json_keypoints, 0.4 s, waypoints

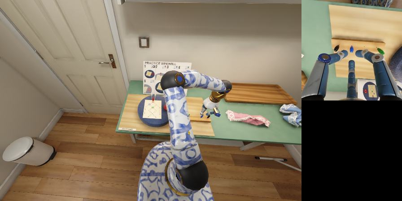R 421 -236 915, 0 -1 -100, 49 87 0, 24, tips 0 -20 147, 17 10 146, -17 10 146. Base. Head 0 50. Camera 17 151 1540, 64 0 -77, 0 -100 0
{"arm": {"points": [420.3, -235.5, 1035.2, 409.9, -255.1, 915.3, 431.4, -217.2, 915.2], "thumb": [0.0, -20.0, 146.8], "index": [17.1, 9.7, 146.3], "middle": [-17.2, 9.7, 146.5]}, "base": [0.0, 0.0, 0.000], "head": [-0.001, 0.878]}

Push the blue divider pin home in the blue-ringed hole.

{"arm": {"points": [419.2, -235.5, 989.5, 408.9, -255.1, 869.5, 430.3, -217.4, 869.4], "thumb": [0.0, -20.1, 146.8], "index": [17.2, 9.7, 146.2], "middle": [-17.2, 10.4, 146.4]}, "base": [0.1, 0.0, 0.000], "head": [-0.004, 0.879]}
